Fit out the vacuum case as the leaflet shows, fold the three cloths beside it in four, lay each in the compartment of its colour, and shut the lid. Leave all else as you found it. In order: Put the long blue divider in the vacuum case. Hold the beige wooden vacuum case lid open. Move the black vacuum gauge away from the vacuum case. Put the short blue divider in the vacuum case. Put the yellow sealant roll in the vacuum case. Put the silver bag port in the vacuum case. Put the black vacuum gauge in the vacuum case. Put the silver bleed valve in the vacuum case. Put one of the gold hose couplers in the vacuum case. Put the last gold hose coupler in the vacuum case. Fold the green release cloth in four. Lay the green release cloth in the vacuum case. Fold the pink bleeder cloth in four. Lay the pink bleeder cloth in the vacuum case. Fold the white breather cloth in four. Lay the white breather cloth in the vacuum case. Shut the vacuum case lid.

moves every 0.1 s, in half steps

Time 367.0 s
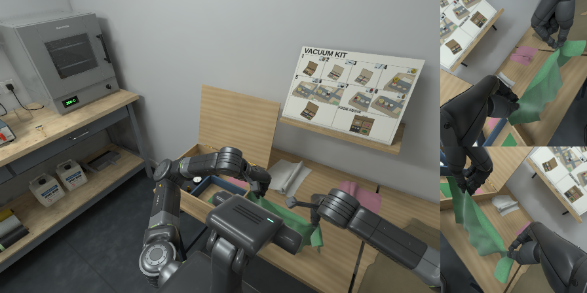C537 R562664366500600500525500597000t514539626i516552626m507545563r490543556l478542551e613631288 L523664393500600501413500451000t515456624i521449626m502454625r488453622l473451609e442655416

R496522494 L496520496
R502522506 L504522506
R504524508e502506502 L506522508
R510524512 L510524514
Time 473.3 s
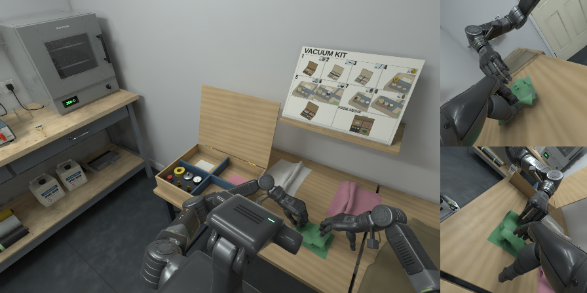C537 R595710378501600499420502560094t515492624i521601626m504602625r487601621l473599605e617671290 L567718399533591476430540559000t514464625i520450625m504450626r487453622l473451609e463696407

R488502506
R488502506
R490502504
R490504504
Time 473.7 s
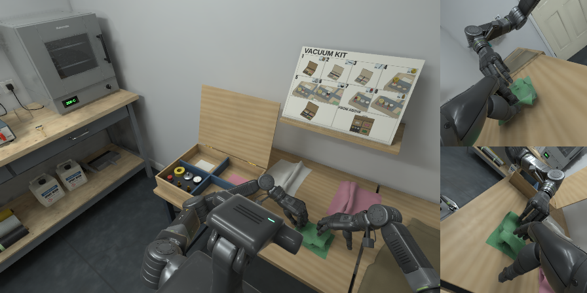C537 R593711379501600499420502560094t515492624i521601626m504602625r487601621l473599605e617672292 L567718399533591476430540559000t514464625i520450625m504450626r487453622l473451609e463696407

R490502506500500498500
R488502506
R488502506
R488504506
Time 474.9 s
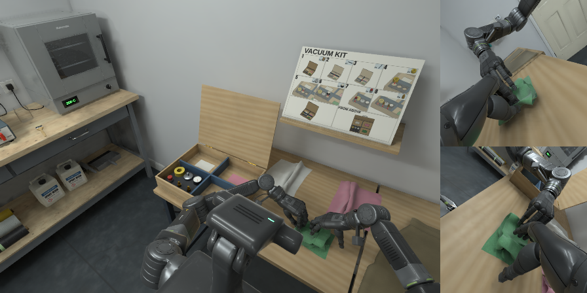C537 R588715383502600499419502559094t515492624i521601626m504602625r487601621l473599605e615674295 L567718399533591476430540559000t514464625i520450625m504450626r487453622l473451609e463696407

R498510498
R498510498
R498508500
R498506500
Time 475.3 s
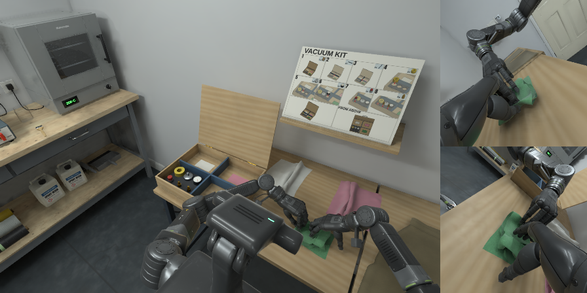C537 R588717383502600499419502559094t515492624i521601626m504602625r487601621l473599605e615675295 L567718399533591476430540559000t514464625i520450625m504450626r487453622l473451609e463696407

hold
hold
hold
R498500498
R498508498
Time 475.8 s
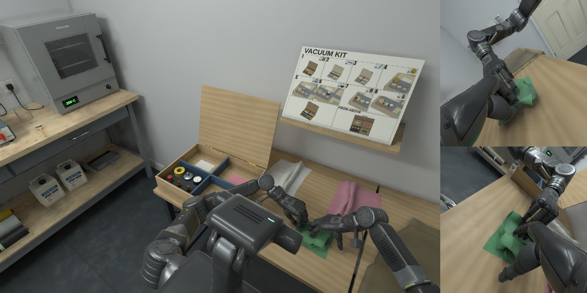C537 R588718383502600499419502559094t515492624i521601626m504602625r487601621l473599605e615675295 L567718399533591476430540559000t514464625i520450625m504450626r487453622l473451609e463696407

R498510498
R498506500
R498502500
hold
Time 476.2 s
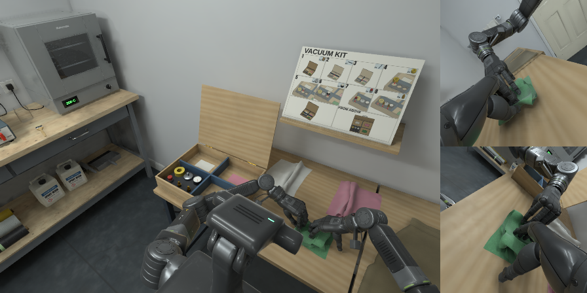C537 R588720383502600499419502559094t515492624i521601626m504602625r487601621l473599605e615676295 L567718399533591476430540559000t514464625i520450625m504450626r487453622l473451609e463696407

hold
hold
R502498496t500504500i500495500m500495500r500495500l500495502
R510498490t500510500i500490500m500489500r500489500l500491504
R516498486t500511500i500489500m500488500r500488500l500489504
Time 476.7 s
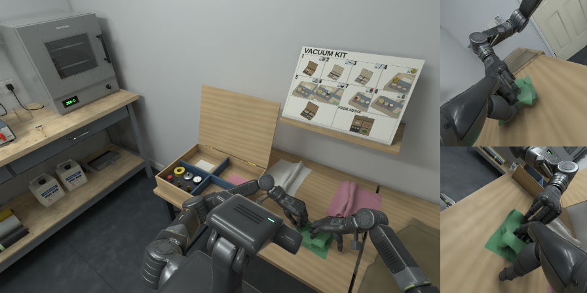C537 R589720382502600499419502559084t515497625i521596626m504597625r487596621l473593608e615676294 L567718399533591476430540559000t514464625i520450625m504450626r487453622l473451609e463696407

R518498484t500510500i500490500m500488500r500488500l499493502
R518498484t500510500i500489500m500488500r500489500l500495500
R520498486t500501500i500501500m501500500r500496500l500499500
R518496486t500508500i500497500m500499500r500497500l500498500
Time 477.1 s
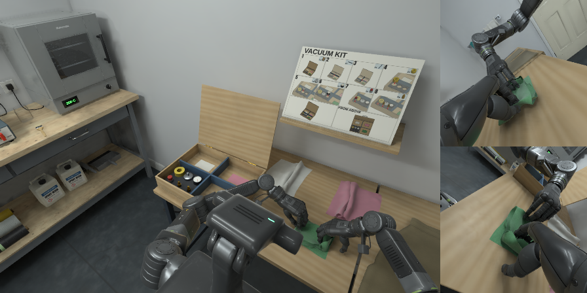C537 R593720379502600499419502559060t515508625i521584626m504583625r487583621l473585609e616677291 L567718399533591476430540559000t514464625i520450625m504450626r487453622l473451609e463696407

R518496484t500501500i500497500m500497500r500498500l500498500
R518498484t500503500i500497500m500495500l500497500
R520498484t500503500i500496500m500496500
R518498486t500506499r500497500l500497500
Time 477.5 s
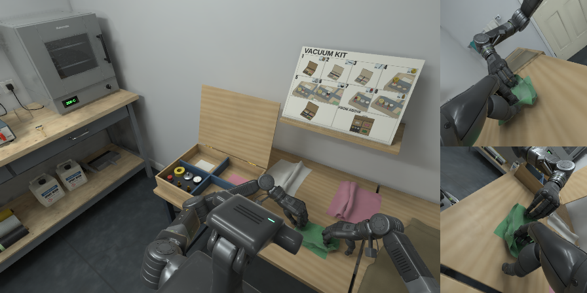C537 R597720376502600499419502559056t515511625i521583626m504581625r487581621l473583609e617677288 L567718399533591476430540559000t514464625i520450625m504450626r487453622l473451609e463696407

R518498486t500500499i500499500m500499500r500499500l500500499
R518498486t500502500i500498500m500498500r500498500l500498500
R518498484t500499500i500499500m500499500r500501500l500502500
R518500484
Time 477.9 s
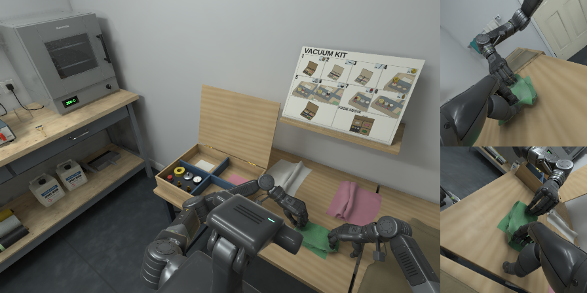C537 R601720373502600499419502559051t515514624i521580626m504580625r487580622l473582609e617677286 L567718399533591476430540559000t514464625i520450625m504450626r487453622l473451609e463696407

R518500484
R518500486
R518500486
R514500488
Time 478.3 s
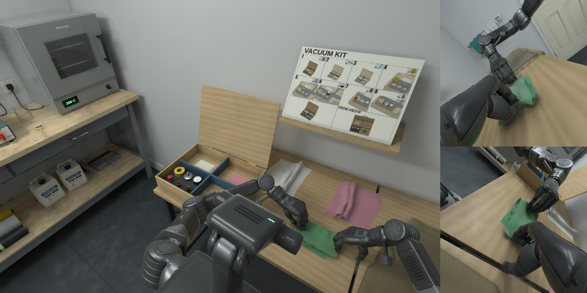C537 R605720370502600499419502559051t515514624i521580626m504580625r487580621l473583609e618677283 L567718399533591476430540559000t514464625i520450625m504450626r487453622l473451609e463696407

hold
R500496498
hold
hold
R498474500t500502500i500498500m500499500r500498500l500498500
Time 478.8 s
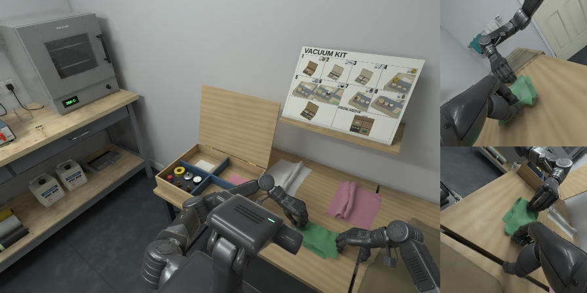C537 R606720369502600499419502559051t515514624i521580626m504580625r487580621l473583609e618677282 L567718399533591476430540559000t514464625i520450625m504450626r487453622l473451609e463696407

R500448500500504500500t500505500i500497500
R506434508500514500500t500502500i500498500
R512434518500524500500m500499500l500499500
R516436524502530500500
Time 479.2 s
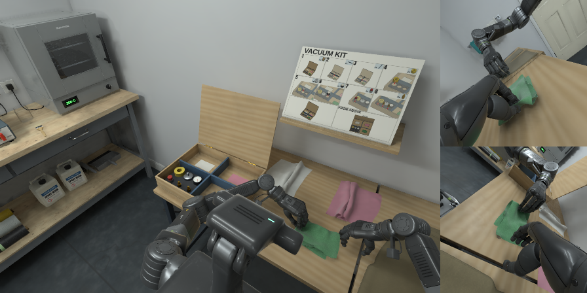C537 R608709371502600498425502566047t515516624i521578626m504579625r487579622l473581609e619673283 L567718399533591476430540559000t514464625i520450625m504450626r487453622l473451609e463696407

R518434526502534500500
R520436524502534502500e502466508
R516438522502530502500
R510458514502520500500
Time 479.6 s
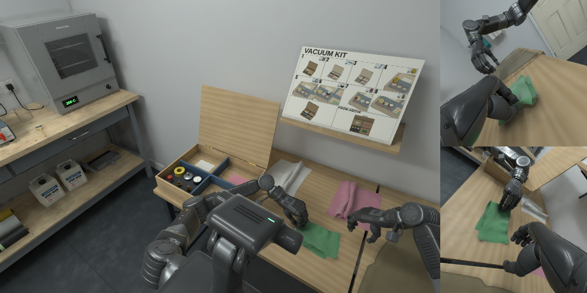C537 R612696376500600500443500582047t515516624i521578626m504578625r487579622l473581609e619666284 L567718399533591476430540559000t514464625i520450625m504450626r487453622l473451609e463696407

hold
hold
hold
L504476492506500508500
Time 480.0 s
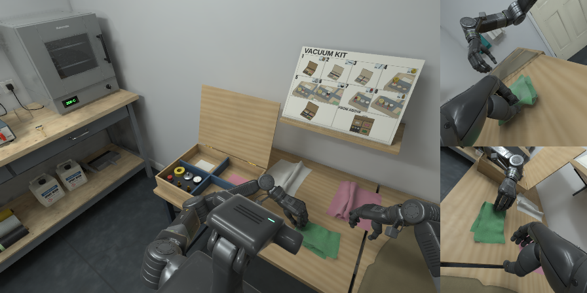C537 R613694377500600500445500584047t515516624i521578626m504578625r487579622l473581609e619665285 L567718399533591476430540559000t514464625i520450625m504450626r487453622l473451609e463696407

L510456486512500516500
L514444482514500520500
L510448482512498520500
L500442486512498518500
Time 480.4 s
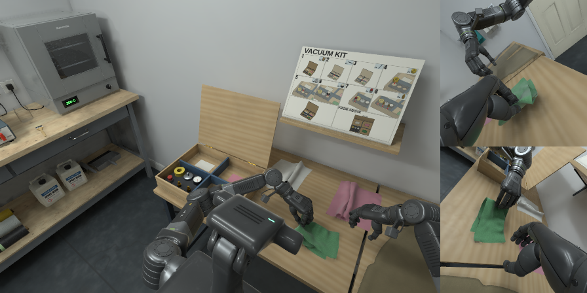C537 R613694377500600500445500584047t515516624i521578626m504578625r487579622l473581609e619665284 L569709396521597484425526561000t514464625i520450625m504450626r487453622l473451609e469687409

L490438492512500514500
L484434496510500512500
L482434496510500512500
L482434496510500512500e510442508
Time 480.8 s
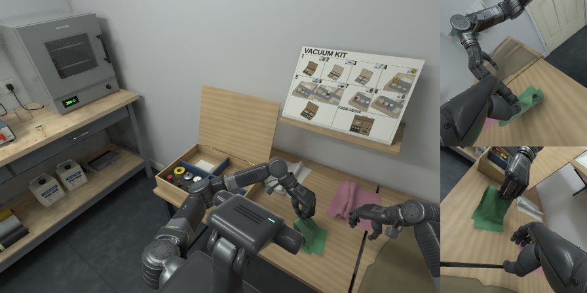C537 R613694377500600500445500584047t515516624i521578626m504578625r487579622l473581609e619665285 L566696395511599492423514562000t514464625i520450625m504450626r487453622l473451609e472677411

L480432496510502512500
L466438502506502510500
L452442510504500506500
L442446516504500504500
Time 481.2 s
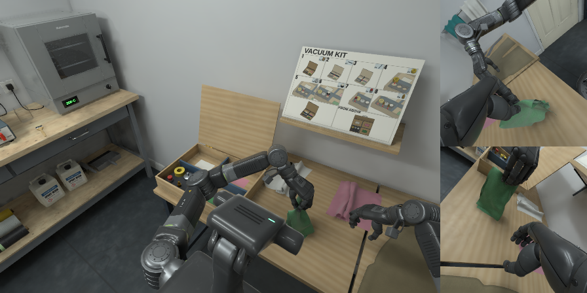C537 R613694377500600500445500584047t515516624i521578626m504578625r487579622l473581609e619665284 L560683396504600497423505563000t514464625i520450625m504450626r487453622l473451609e470667413

R496496500 L438444516504500506500
L440446514504500506500
L446450514504500506500
L466468508
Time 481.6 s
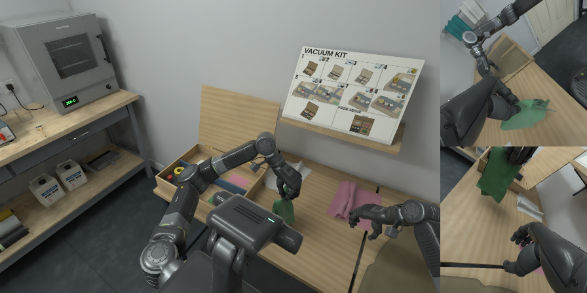C537 R613694377500600500445500584047t515516624i521578626m504578625r487579622l473581609e619665285 L548673400501600501422500563000t514464625i520450625m504450626r487453622l473451609e463661415

L484486504
hold
hold
hold
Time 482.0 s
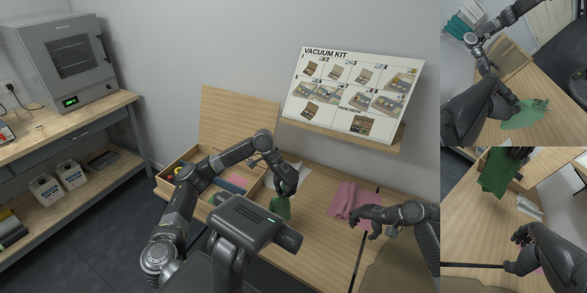C537 R613694377500600500445500584047t515516624i521578626m504578625r487579622l473581609e619665285 L546671400500600501422499563000t514464625i520450625m504450626r487453622l473451609e463661415

hold
hold
hold
hold
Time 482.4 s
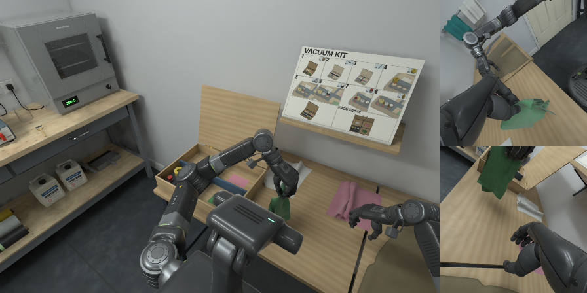C537 R613694377500600500445500584047t515516624i521578626m504578625r487579622l473581609e619665285 L546671400500600501422499563000t514464625i520450625m504450626r487453622l473451609e463660415

hold
hold
hold
hold
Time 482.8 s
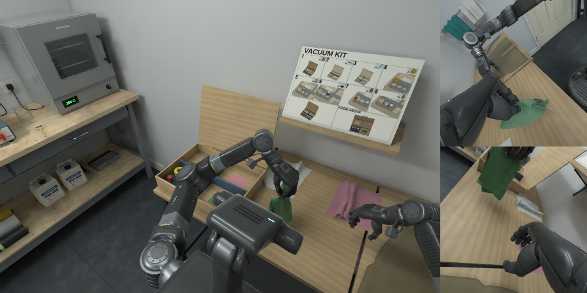C537 R613694377500600500445500584047t515516624i521578626m504578625r487579622l473581609e619665285 L546671400500600501422499563000t514464625i520450625m504450626r487453622l473451609e463660415

hold
hold
hold
hold
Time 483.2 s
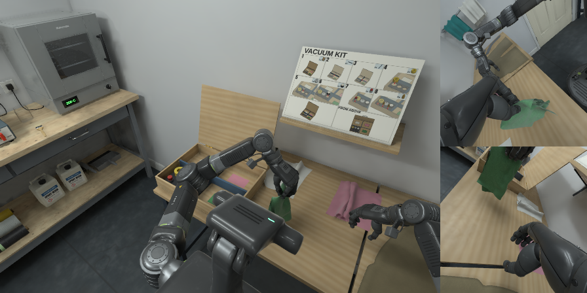C537 R613694377500600500445500584047t515516624i521578626m504578625r487579622l473581609e619665285 L546671400500600501423499563000t514464625i520450625m504450626r487453622l473451609e463660415

hold
hold
hold
hold
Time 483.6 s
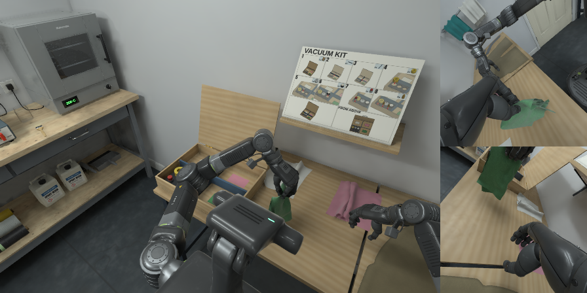C537 R613694377500600500445500584047t515516624i521578626m504578625r487579622l473581609e619665285 L546671400500600501423499563000t514464625i520450625m504450626r487453622l473451609e463660415

hold
hold
hold
hold
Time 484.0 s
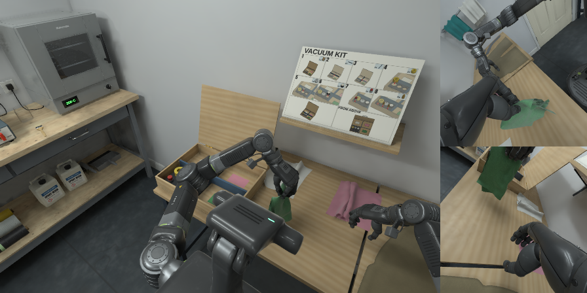C537 R613694377500600500445500584047t515516624i521578626m504578625r487579622l473581609e619665285 L546671400500600501423499563000t514464625i520450625m504450626r487453622l473451609e463660415

hold
hold
hold
hold
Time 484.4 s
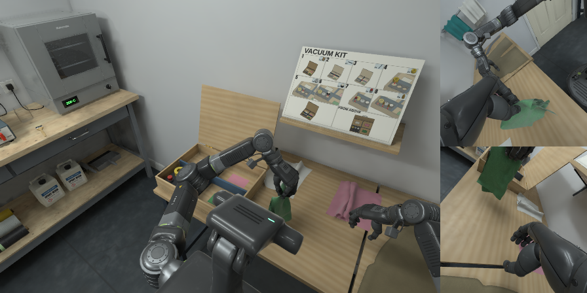C537 R613694377500600500445500584047t515516624i521578626m504578625r487579622l473581609e619665285 L546671400500600501422499563000t514464625i520450625m504450626r487453622l473451609e463660415

hold
L470492512500498500500
L440488528500496500500e448500506
L424486536500494500500e432498506
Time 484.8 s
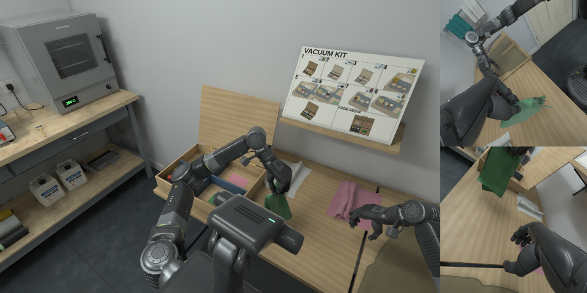C537 R613694377500600500445500584047t515516624i521578626m504578625r487579622l473581609e619665285 L539670404500600501421499562000t514464625i520450625m504450626r487453622l473451609e457661416

L422486536500496500500
L426486536500496500500
L428488534500496500500
L436494534
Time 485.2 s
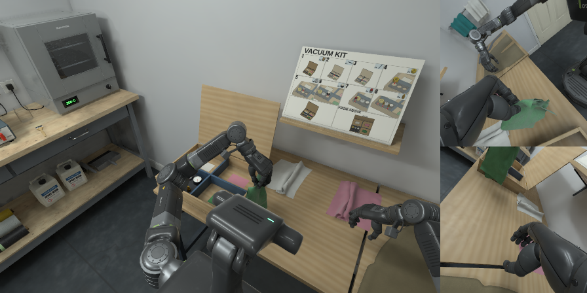C537 R613694377500600500445500584047t515516624i521578626m504578625r487579622l473581609e619665285 L524668412500600501419500559000t514464625i520450625m504450626r487453622l473451609e444661416

L442502534
L446506534
L446506534
L448506534e462500494
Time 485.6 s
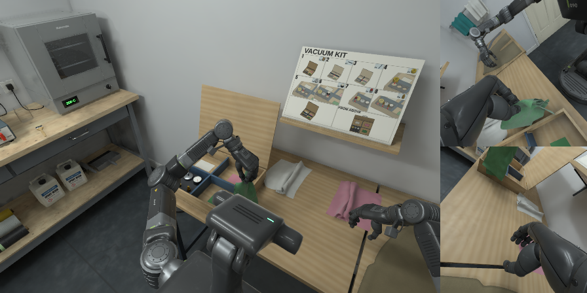C537 R613694377501600500445500584047t515516624i521578626m504578625r487579622l473581609e619665285 L513669420500600501419500559000t514464625i520450625m504450626r487453622l473451609e436662415

L448508534
L450516532
L454524530
L456530528
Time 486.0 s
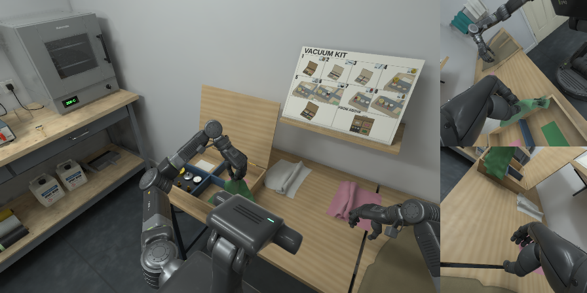C537 R613694377501600500445500584047t515516624i521578626m504578625r487579622l473581609e619665285 L503674427500600501419500559000t514464625i520450625m504450626r487453622l473451609e428664414

L456530528
L456532528
L458532528
L466530522
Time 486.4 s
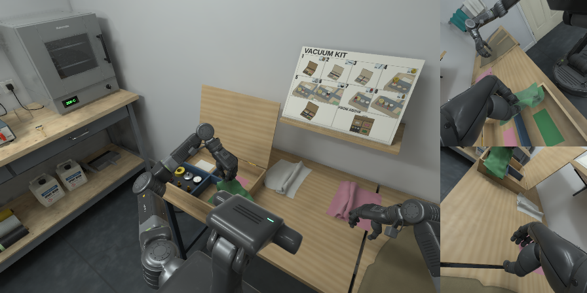C537 R613694377501600500445500584047t515516624i521578626m504578625r487579622l473581609e619666285 L494681433500600501419500559000t514464625i520450625m504450626r487453622l473451609e421667411

L472528518
L476526514
L476528514
L476528514
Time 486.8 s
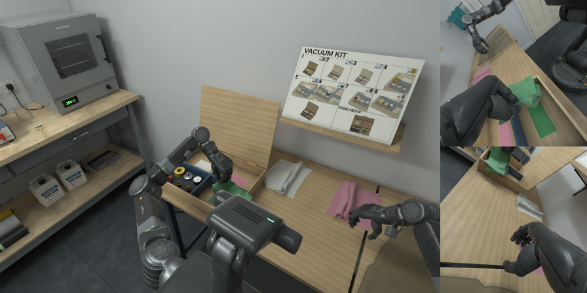C537 R613694377501600500445500584047t515516624i521578626m504578625r487579622l473581609e619666285 L489687437500600501419500559000t514464625i520450625m504450626r487453622l473451609e418669410

L476528516
L476528516
L476528514e484498492
L478524512e488498494
